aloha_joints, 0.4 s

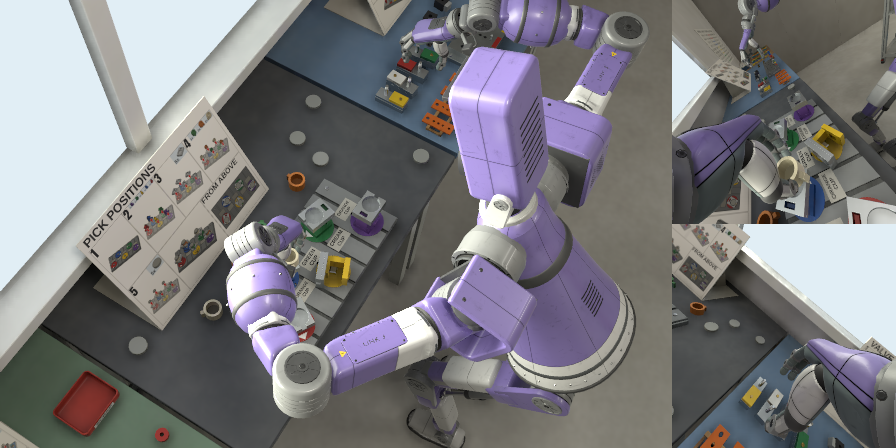R joints 108 98 -78 119 83 -54 15, 440 -391 183, 0 0 -100, 98 18 0, 63, tips 15 8 125, 23 86 125, 6 86 126, -10 40 66. L joints 136 63 -115 109 124 -57 -53, 443 188 151, -5 4 -100, -8 100 5, 31, tips 15 -23 124, 24 -69 125, 5 -70 125, -10 -43 56. Torso joints 395. Base. Camera 32 742 1623, 22 -40 -89, -85 -52 2
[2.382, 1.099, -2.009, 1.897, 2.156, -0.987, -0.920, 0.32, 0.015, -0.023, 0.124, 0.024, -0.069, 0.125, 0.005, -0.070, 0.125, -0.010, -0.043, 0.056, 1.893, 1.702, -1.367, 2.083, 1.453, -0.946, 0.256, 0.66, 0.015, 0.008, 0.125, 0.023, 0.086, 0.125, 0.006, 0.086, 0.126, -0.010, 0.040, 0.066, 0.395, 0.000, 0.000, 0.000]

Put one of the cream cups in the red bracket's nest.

[2.440, 1.434, -2.034, 2.072, 2.050, -1.114, -0.873, 0.17, 0.018, -0.056, 0.112, 0.022, -0.052, 0.120, 0.005, -0.053, 0.118, -0.010, -0.043, 0.055, 1.893, 1.700, -1.367, 2.081, 1.451, -0.947, 0.256, 0.66, 0.015, 0.008, 0.125, 0.023, 0.086, 0.125, 0.006, 0.087, 0.126, -0.010, 0.040, 0.066, 0.395, 0.000, 0.000, 0.000]
